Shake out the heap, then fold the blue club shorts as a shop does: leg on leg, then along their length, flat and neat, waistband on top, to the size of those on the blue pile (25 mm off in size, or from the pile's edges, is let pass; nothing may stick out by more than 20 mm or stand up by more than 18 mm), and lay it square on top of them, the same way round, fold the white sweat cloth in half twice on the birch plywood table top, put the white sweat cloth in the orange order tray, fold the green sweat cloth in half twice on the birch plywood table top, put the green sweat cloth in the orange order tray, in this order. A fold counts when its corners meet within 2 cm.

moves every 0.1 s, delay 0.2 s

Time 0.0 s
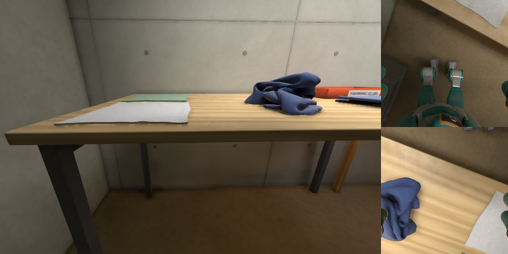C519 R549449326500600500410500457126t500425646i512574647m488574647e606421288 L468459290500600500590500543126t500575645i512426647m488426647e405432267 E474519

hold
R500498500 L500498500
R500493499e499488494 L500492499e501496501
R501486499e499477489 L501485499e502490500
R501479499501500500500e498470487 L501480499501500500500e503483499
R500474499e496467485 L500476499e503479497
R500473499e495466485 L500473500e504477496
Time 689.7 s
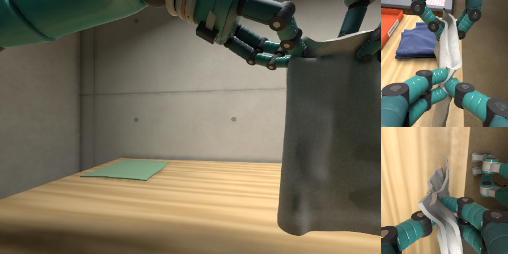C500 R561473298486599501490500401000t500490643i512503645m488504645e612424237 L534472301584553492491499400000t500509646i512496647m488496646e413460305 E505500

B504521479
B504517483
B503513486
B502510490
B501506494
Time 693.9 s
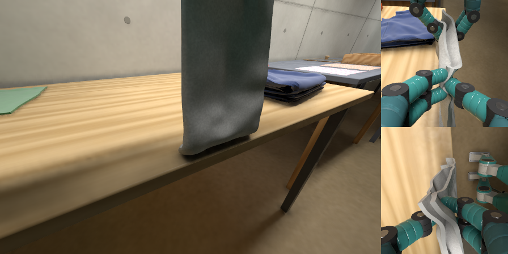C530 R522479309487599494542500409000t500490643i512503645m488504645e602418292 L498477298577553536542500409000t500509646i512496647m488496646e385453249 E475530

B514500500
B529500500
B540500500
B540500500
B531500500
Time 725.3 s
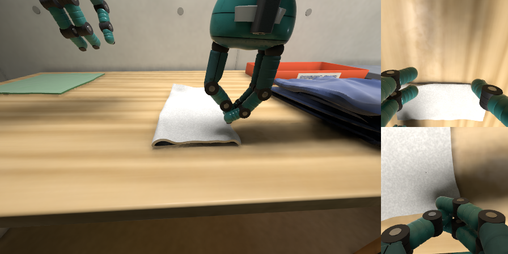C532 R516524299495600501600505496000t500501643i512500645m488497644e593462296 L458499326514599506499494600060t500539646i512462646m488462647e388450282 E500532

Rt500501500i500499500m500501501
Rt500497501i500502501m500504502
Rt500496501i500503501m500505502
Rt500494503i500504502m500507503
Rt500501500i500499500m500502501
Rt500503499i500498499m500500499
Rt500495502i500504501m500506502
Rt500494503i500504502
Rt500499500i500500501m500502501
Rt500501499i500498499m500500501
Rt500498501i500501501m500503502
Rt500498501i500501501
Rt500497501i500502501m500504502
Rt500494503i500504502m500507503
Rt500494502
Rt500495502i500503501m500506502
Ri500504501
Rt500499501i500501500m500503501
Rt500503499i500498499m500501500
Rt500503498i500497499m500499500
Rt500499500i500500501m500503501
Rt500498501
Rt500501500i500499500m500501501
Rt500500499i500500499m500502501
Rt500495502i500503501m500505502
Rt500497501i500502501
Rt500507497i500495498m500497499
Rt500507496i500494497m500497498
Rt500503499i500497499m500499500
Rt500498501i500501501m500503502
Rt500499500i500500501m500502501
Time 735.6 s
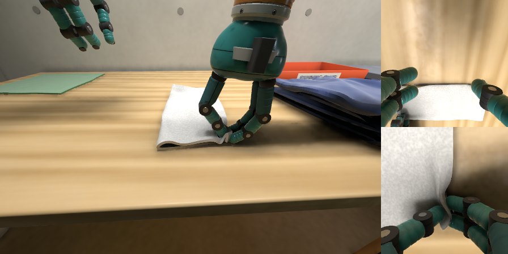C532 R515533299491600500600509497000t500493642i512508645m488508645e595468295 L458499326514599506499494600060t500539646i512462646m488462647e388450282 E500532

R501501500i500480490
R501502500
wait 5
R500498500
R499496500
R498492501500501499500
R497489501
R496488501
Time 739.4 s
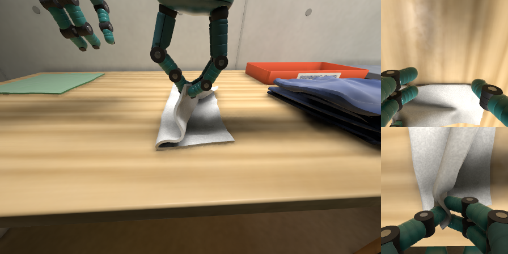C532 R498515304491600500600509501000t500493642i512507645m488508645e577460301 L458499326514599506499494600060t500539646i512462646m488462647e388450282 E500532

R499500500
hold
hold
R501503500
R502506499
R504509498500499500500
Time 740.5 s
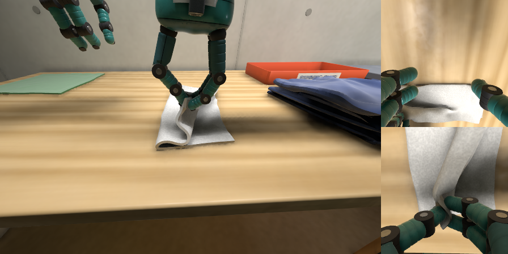C532 R500521303491600500600509503000t500493642i512507645m488508645e580463301 L458499326514599506499494600060t500539646i512462646m488462647e388450282 E500532

R509508498
R510508498
R512507498
R512507498
R510505498
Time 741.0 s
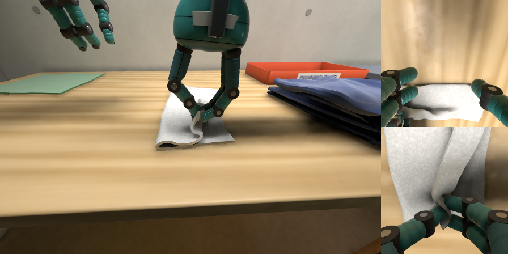C532 R506526302491600500600509503000t500493642i512507645m488508645e585466299 L458499326514599506499494600060t500539646i512462646m488462647e388450282 E500532

R507503498e506498498
Re504496499
R501500500
hold
hold
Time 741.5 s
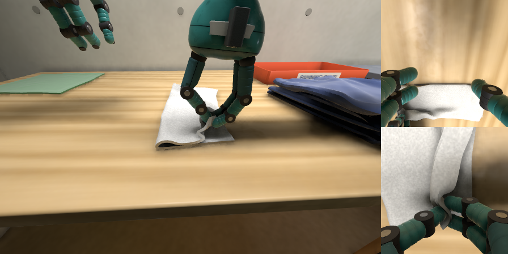C532 R509527301491600500600509503000t500493642i512507645m488508645e588465298 L458499326514599506499494600060t500539646i512462646m488462647e388450282 E500532

R502500500
R504500500499499500500
R505500500
R506500500
R507500500500499500500
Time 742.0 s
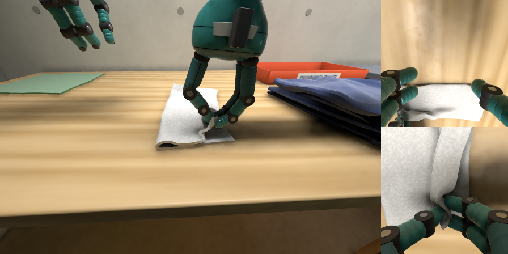C532 R510527301491600499600509504000t500493642i512507645m488508645e590465297 L458499326514599506499494600060t500539646i512462646m488462647e388450282 E500532

R507500500
R505500500
R504500500500499500500
R503502500
R501503500500500499500
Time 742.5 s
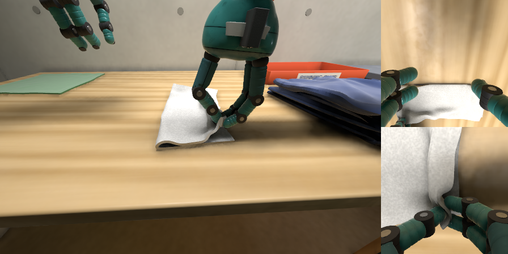C532 R513527301491600499599509505000t500493642i512507645m488508645e593465296 L458499326514599506499494600060t500539646i512462646m488462647e388450282 E500532

R500505500500500498500
R500506500
R499506500500500498500
R498504500
R497503500
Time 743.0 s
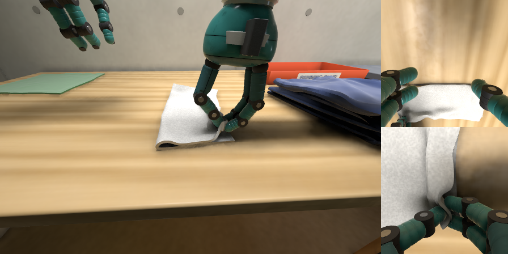C532 R514530301494600499600506505000t500493642i512507645m488508645e592466296 L458499326514599506499494600060t500539646i512462646m488462647e388450282 E500532

hold
R499501499
hold
hold
hold
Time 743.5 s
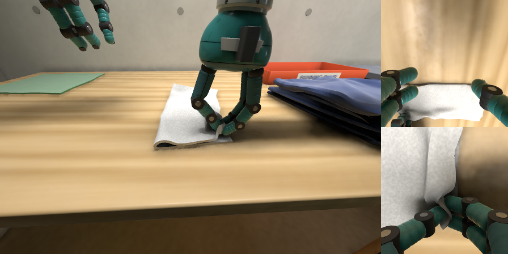C532 R513531301494600499600506505000t500493642i512507645m488508645e590467297 L458499326514599506499494600060t500539646i512462646m488462647e388450282 E500532

Rt500494503i500513501m500514501
hold
Ri500514501m500514501
Ri500515501m500514501
hold
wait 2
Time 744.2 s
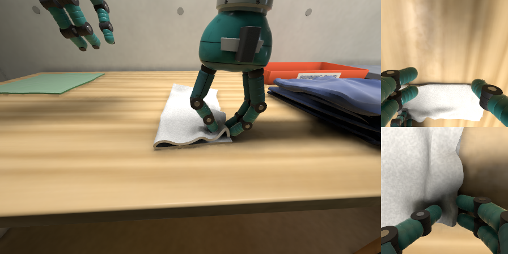C532 R513531301494600499600506505022t500488645i512527646m488527646e591467297 L458499326514599506499494600060t500539646i512462646m488462647e388450282 E500532

Ri500501500
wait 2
R500496501500500499500
R500491501
R500486501
R500483502
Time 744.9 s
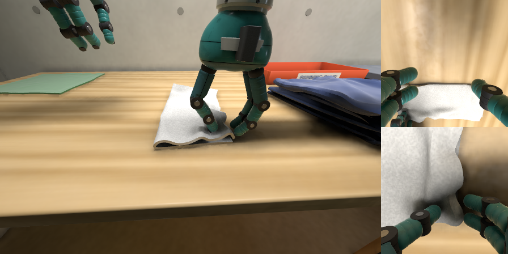C532 R513529301495600499600505505025t500488645i512529646m488529646e590466297 L458499326514599506499494600060t500539646i512462646m488462647e388450282 E500532

R501483505
R501485509
R501488510
R501492508
R501497505
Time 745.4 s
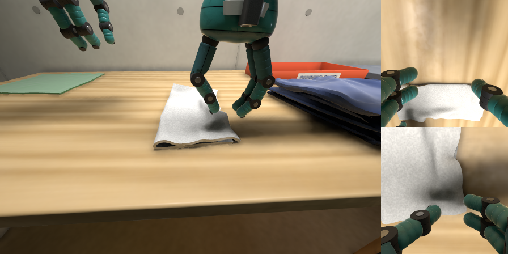C532 R513521304495600499600505505025t500488645i512529646m488529646e590461297 L458499326514599506499494600060t500539646i512462646m488462647e388450282 E500532

R501499502501500500500
hold
hold
R499501498t500495500i500496500m500496500 L508501504501500501500t500496500i500504500m500504500
R498502496i500488500m500489500 L516501508t500495500i500510500m500505500
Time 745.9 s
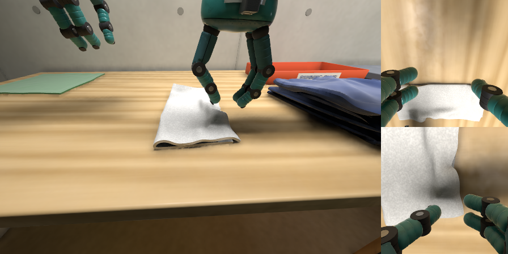C532 R513520306495600500600505505025t500488645i512529646m488529646e591461297 L458499326514599506499494600060t500539646i512462646m488462647e388450282 E500532

R499503494m500489500 L524503513502500502500t500495500i500505500m500505500
R499503493t500499500i500499500m500499500 L530505516504500503500t500495500i500505500m500505500
R498503493500501499500t500507498i500498499m500498499 L535507518504500504500t500494500i500504500m500505500
R498503493t500500501i500496500m500497500 L536509519504499504500t500498500i500501500m500501500
R498504494t500499500i500495500 L536512519504499503500t500492498i500506499m500506499
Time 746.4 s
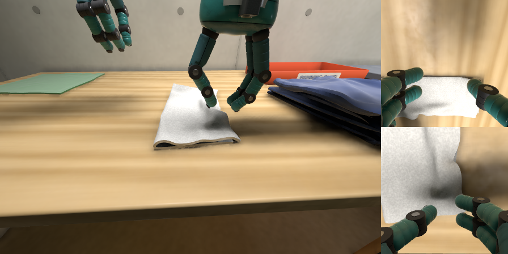C532 R513521303496600500600504505020t500484645i512521646m488522646e590461297 L472501333509599510500490599046t500532646i512470647m488469647e401452292 E500532

R498505494m500496501 L535513518505500503500t500498500i500501500m500503500e537502516
R499506495499501500500t500498500 L535514518505500504500t500494498i500504499m500505499
R499506497i500499500m500498500 L535514518505500504500t500502500i500499500m500500501
R500506498 L534517518504500503500m500499500
R500505499 L533517518504500502500t500503501
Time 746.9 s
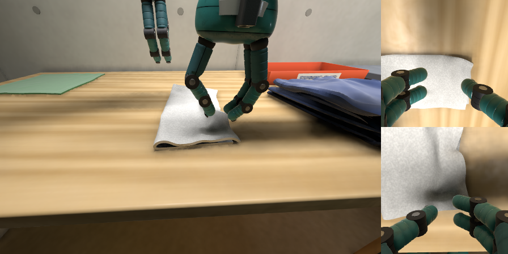C532 R512524300496600499600504504016t500483645i512517646m488517647e589463298 L489508342503598517500483599036t500526645i512473646m488473646e422454301 E500532

R500506500 L532519517504500501500
R500506500 L530521516504500500500
R500506500 L527522514503500499500
R500506500 L524520512503500499500
R500505500 L518516509
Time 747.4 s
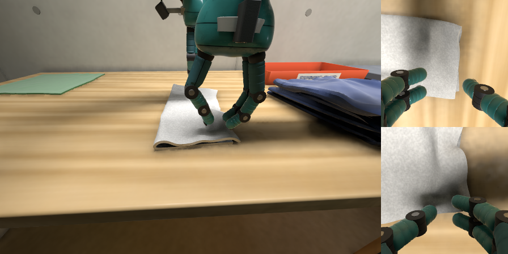C532 R512527299496600499600504504016t500483645i512516646m488516647e589465298 L506518352500597523500477597040t500529645i512472646m488472646e442461303 E500532

R499503499 L512511506502500500500
L506506504
R500500500
hold
hold
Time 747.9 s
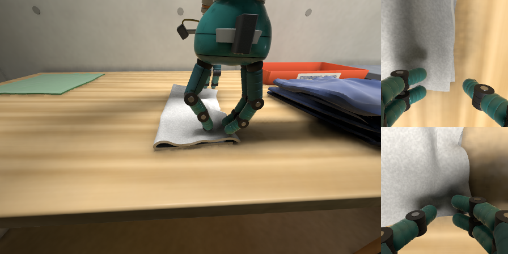C532 R512529299496600499600504504016t500483645i512516646m488516647e588466298 L513525356500597526500474597040t500529645i512472646m488472646e449464303 E500532

R500501500
R500502500
R500504500
R500504500501500499500
R500504500
R499504500
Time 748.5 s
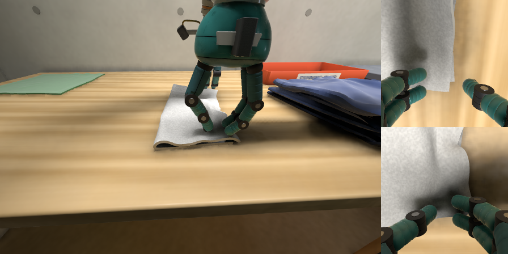C532 R512530299497600500600503503016t500483645i512516646m488516647e588467298 L513525356500597526500474597040t500529645i512472646m488472646e449464303 E500532

R500505500
R500504500
R501504500
R500505500
R500500500
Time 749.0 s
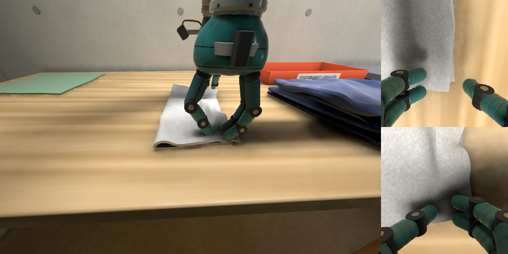C532 R512532299497600500600503504016t500483645i512516646m488516647e588468298 L513525356500597526500474597040t500529645i512472646m488472646e449464303 E500532

hold
hold
Ri500501501
hold
hold
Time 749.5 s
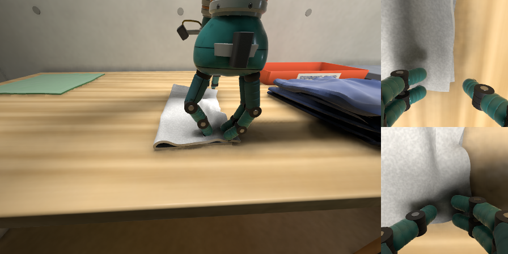C532 R512532299497600500600503504016t500483646i512516647m488516647e588468298 L513525356500597526500474597040t500529645i512472646m488472646e449464303 E500532

hold
Rt500500501
R500502500m500500501
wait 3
R500502500
hold
Rt500499500m500501500
hold
Rt500499499
hold
L500502501
R500503500 L500506501
Rm500501500 L500508501
R500502500t500500501i500502500 L500507502
L500507502
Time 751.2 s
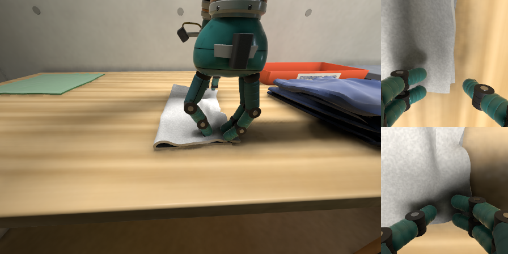C532 R512532299497600500600503504016t500483645i512516647m488516647e588468298 L513527356500597526500474597040t500529645i512472646m488472646e449465303 E500532

L500507502
L500505502
L500502501
Ri500501501
hold
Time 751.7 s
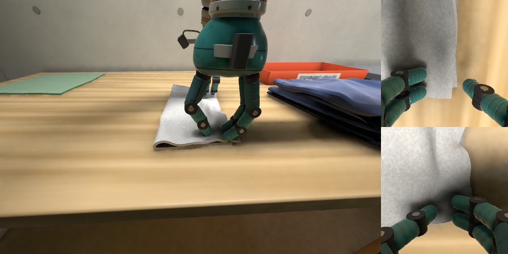C532 R512532299497600500600503504016t500483646i512516646m488516646e588468298 L514529357500597526500474597040t500529645i512472646m488472646e450466303 E500532

hold
Rt500499500i500501501 L500501501
L500501502
L500500503500500501500
L501500504
Rm500500501 L501501505
L501501505
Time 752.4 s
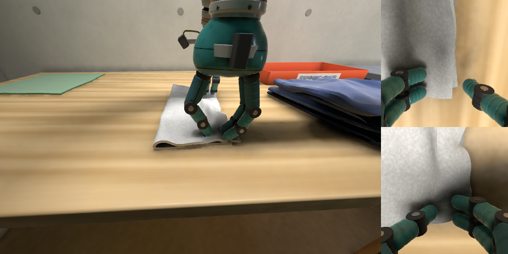C532 R512532299497600500600503504016t500483645i512516647m488516646e588468298 L514529358499597526500474597040t500529645i512472646m488472646e451466303 E500532

L500500505
L500501505i500500501
L500501504
L500501503m500501501
hold
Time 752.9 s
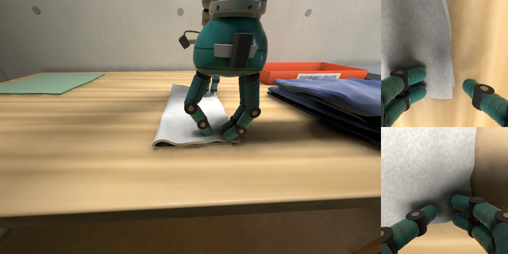C532 R512532299497600500600503504016t500483645i512516647m488516647e588468298 L514530360500597526500474597041t500529645i512471647m488471646e453467302 E500532

Li500502500
Lm500502500
Rt500499501m500501500
Li500502499
R500500500 L500498501500499500500m500502499
R500498501 L500496500i500502499
R500496501499500501500 L500495500i500501500
R500495500 L500495499i500500501m500500499
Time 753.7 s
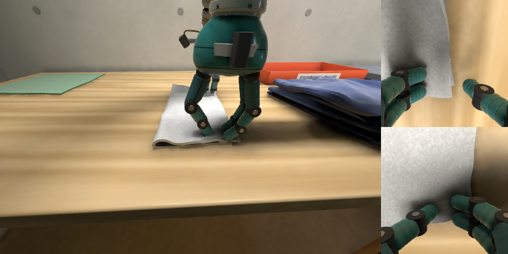C532 R512531300497600500600503504017t500482646i512516647m488516647e588468298 L514529360499597526500474597040t500529645i512473646m488473647e453466302 E500532

R500496500t500500499 L501496499i500499500m500499500
Ri500500499m500499500 Li500499500
hold
Rt500501500i500499500
R500499500t500496500i500504500m500505500 L500499500t500496500i500504500m500504500
R500494500t500493500i500507500m500507500 L499493499499500499500t500495500i500505500
R500489500t500494500i500506500 L498487497t500497500i500502500m500502500
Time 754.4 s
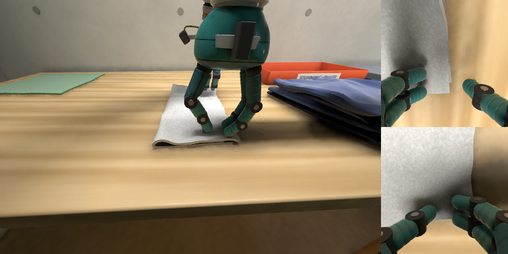C532 R512530300496600499600504504016t500483645i512516647m488516647e588467297 L514527360499597526500474597040t500529645i512472646m488472646e453466302 E500532

R500486500 L492486493499496498500t500489497i500509498m500509498
R502485501501501500500 L484488488498490498500t500496499i500503499m500503499
R506486504 L472490484497487497500t500490497i500508498m500507498
R512488507501501500500 L462490481496486497500t500504501i500497501m500497501e455493500
R517489510501501501500 L453492479496486497500t500505502e448493497
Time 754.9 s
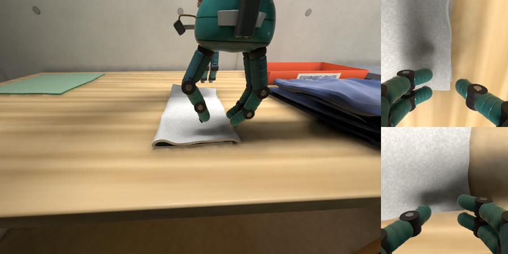C532 R513523300496600501600504503029t500476645i512523647m488523647e590463297 L507521355500597523487477596022t500519644i512480645m488480645e443463303 E500532

R521490514 L451493477496486497500
R525492517501501501500 L452495475496486497500
R527493520501501501500 L457496475496486498500
R526494522501500501500 L469498476495486498500
R524496523501500501500 L481499477496486497500
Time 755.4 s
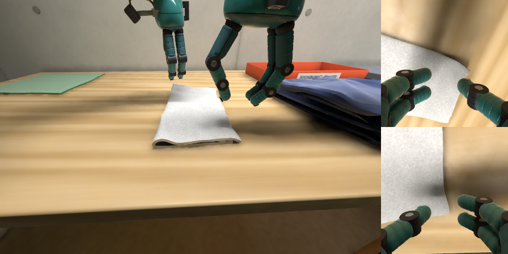C532 R523518307494600502600506501029t500476645i512523647m488523647e601459291 L484517344501598518463483592029t500523646i512477646m488477646e415460299 E500532

R521497523501501501500 L491500477497486498500
R516497524502501501500 L498500476497485499500
R510499523 L503500476497485499500
R505500522501501501500 L505500476498486499500e498497499
R500501523 L505500476498486498500
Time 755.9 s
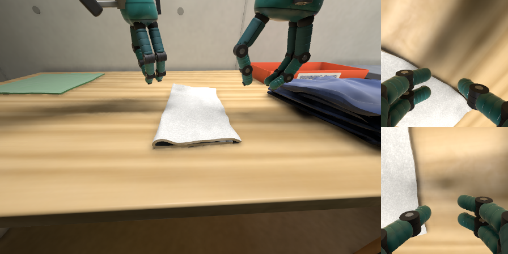C532 R534515321492600505600508500029t500476645i512523647m488523647e607459287 L478516329500599512437491577029t500524646i512477646m488477646e407461296 E500532

R498500526 L506500475498485498500
R497500528e485499510 L507501475497485499500
R496500528e484498510 L509500477497486499500
R496501528 L510500479498486498500
R496502528 L511500480498485498500
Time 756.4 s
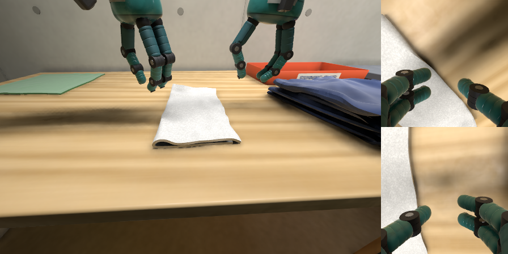C532 R534516334491600505600509500029t500476645i512523647m488523647e601459291 L481516317500600509420495560030t500524646i512477646m488477646e408460296 E500532

R495502527 L512500481498485499500
R494501526 L513499483498485499500
R493502523 L517501486499486500500
R491503520 L523503488499486501500
R486505519 L534504489499486502500
